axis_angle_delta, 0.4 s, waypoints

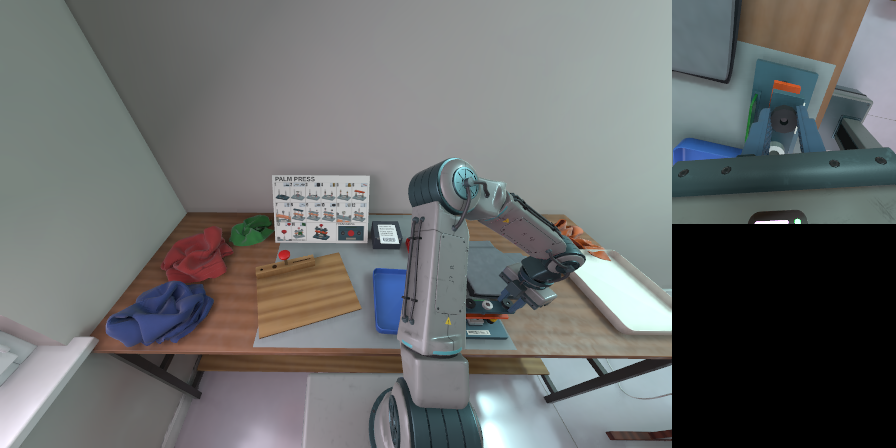R 344 -358 935, 0 0 -100, -95 -30 0, 26. Base. Head 0 42. Camera 7 150 1554, 74 0 -67, 0 -100 0

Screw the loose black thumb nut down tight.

position: 0.0 0.1 0.0; rotation: -0.01 0.01 -1.00 0.7; gripper: 4.0
base: 0.0 0.0 0.0
